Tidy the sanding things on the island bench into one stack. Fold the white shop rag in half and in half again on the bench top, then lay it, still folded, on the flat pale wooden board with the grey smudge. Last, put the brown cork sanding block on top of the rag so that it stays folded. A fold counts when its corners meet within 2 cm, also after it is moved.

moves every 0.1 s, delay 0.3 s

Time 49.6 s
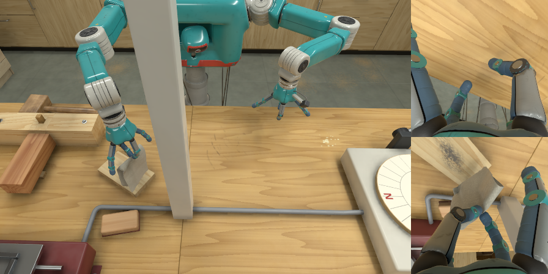C549 R448654370515598486582480447000t500496623i575500622m500509622r425500622e414608445 L568664426500600500476500403038t500526623i596500609m500474623r405500610e622614475

hold
hold
hold
hold
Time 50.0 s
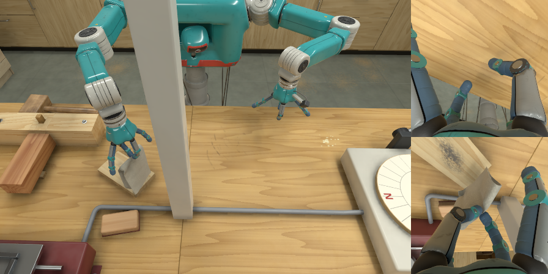C549 R448654371515598486582480447000t500496623i575500622m500509622r425500622e413609446 L568664426500600500476500403038t500526623i596500609m500474623r405500610e622614475

hold
hold
hold
hold
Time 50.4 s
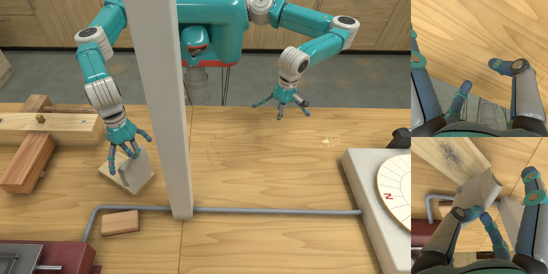C549 R448654371515598486582480447000t500496623i575500622m500509622r425500622e413609446 L568664426500600500476500403038t500526623i596500609m500474623r405500610e622614475

hold
hold
hold
hold
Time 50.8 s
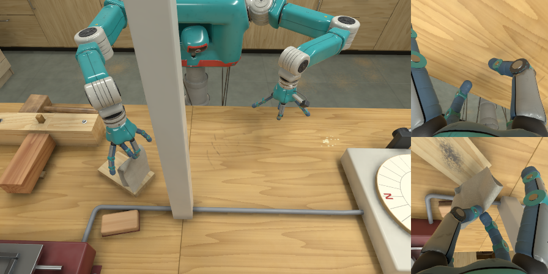C549 R448654371515598486582480447000t500496623i575500622m500509622r425500622e413609446 L568664426500600500476500403038t500526623i596500609m500474623r405500610e622614475

hold
hold
hold
hold
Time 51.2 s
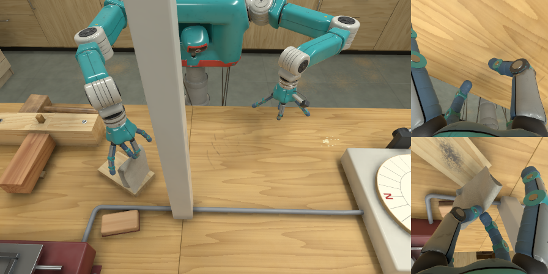C549 R448654371515598486582480447000t500496623i575500622m500509622r425500622e413609446 L568664426500600500476500403038t500526623i596500609m500474623r405500610e622614475

hold
hold
hold
hold
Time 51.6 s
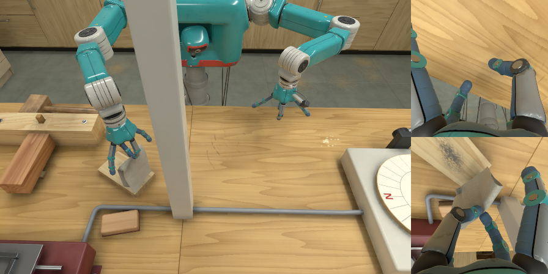C549 R448654371515598486582480447000t500496623i575500622m500509622r425500622e413609446 L568664426500600500476500403038t500526623i596500609m500474623r405500610e622614475

hold
hold
R498505502
R495512504
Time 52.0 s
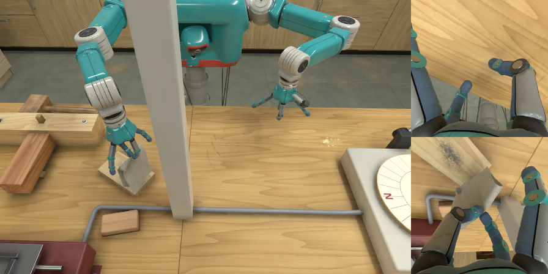C549 R448654371515598486582480447000t500496623i575500622m500509622r425500622e413609446 L568664426500600500476500403038t500526623i596500609m500474623r405500610e622614475

R487518509e474509503
R481521513
R477523516501500500500
R477523517501500501500
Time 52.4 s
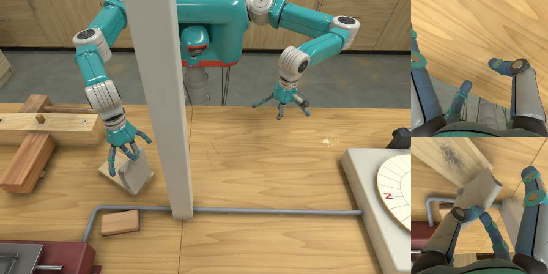C549 R446658371515598485582480447000t500496623i575500622m500509622r425500622e411610446 L568664426500600500476500403038t500526623i596500609m500474623r405500610e622614475

R477523516503500503500
R477524515505500504500
R478524515505500505500
R479525515505500505500
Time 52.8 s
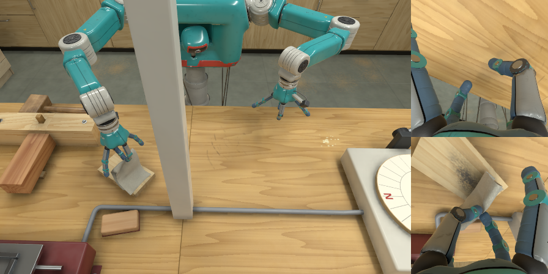C549 R438667377514598486582481447000t500496623i575500622m500509622r425500622e396615449 L568664426500600500476500403038t500526623i596500609m500474623r405500610e622614475

R481523513505500505500
R483522512505500505500
R487517509504500505500
R491512507503500504500
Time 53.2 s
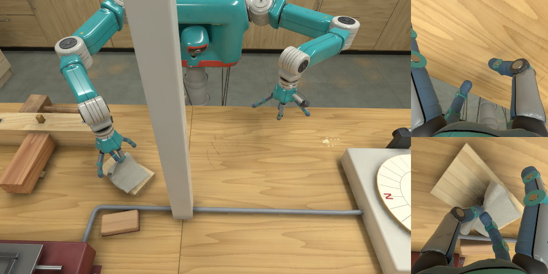C549 R427680384507600494583491446000t500496623i575500622m500509622r425500622e390620451 L568664426500600500476500403038t500526623i596500609m500474623r405500610e622614475

R496505504502500502500
hold
hold
R498499502t500513491
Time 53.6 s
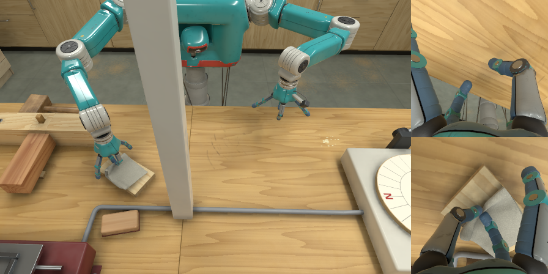C549 R422687387500600500584499445000t500496623i575500622m500509622r425500622e389624452 L568664426500600500476500403038t500526623i596500609m500474623r405500610e622614475

R496499503t500506494i506500497m500489493r495500498
R496499503t500493499i512500494m500502499r489500494
R496499503t500484500i516500491m500512501r485500491
R496498503t500483501i513500491m500515502
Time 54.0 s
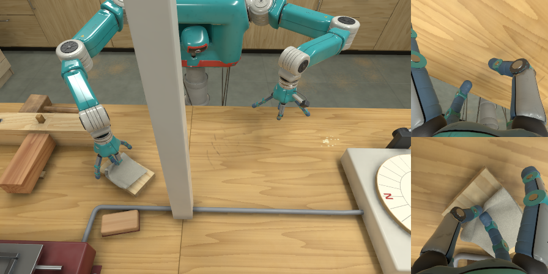C549 R422687388500600500584500445000t500496623i575500622m500509622r425500622e389624452 L568664426500600500476500403038t500526623i596500609m500474623r405500610e622614475

R496496503t500488501i509500493m500512502r491500493
R497493503t500496500i504500497m500506501r493500495
R499490502t500496500m500505501
R500485501t500489500i503500497m500512500r497500497
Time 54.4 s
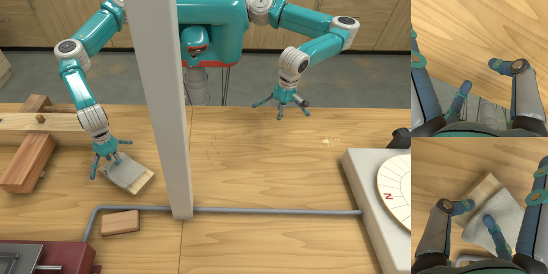C549 R420687389500600500584500445025t500480623i591500613m500518622r410500614e387624453 L568664426500600500476500403038t500526623i596500609m500474623r405500610e622614475

R500482501t500486500i503500497m500514500
R501476500e500487498
R503471499r497500497e501483498
R504470498m500503500r497500497
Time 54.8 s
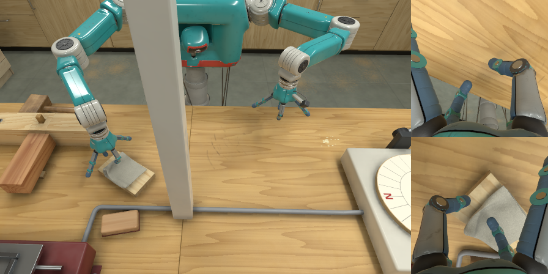C549 R420683389500600500584500445038t500474623i594500611m500525623r404500609e386622453 L568664426500600500476500403038t500526623i596500609m500474623r405500610e622614475

R505472496
R505476496r497500497
R506482496
R504490498
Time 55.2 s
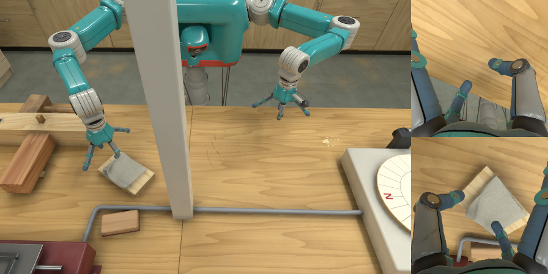C549 R420673388500600500584500445059t500464623i596500608m500536623r406500611e386616453 L568664426500600500476500403038t500526623i596500609m500474623r405500610e622614475

hold
hold
R499504501t500504500m500496500r497500497
R499510501t500511500m500488500
